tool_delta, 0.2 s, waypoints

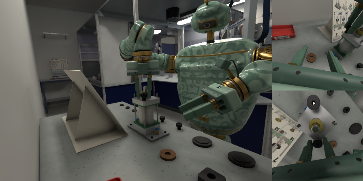R 22 110 515, -1 100 -1, 100 1 -5, 29. L 135 139 392, -89 44 10, 12 0 99, 57. Base. Camera 1125, -1 18 98, 100 5 0

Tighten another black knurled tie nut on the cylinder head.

R502500500500500500510 L500501500 B500500500
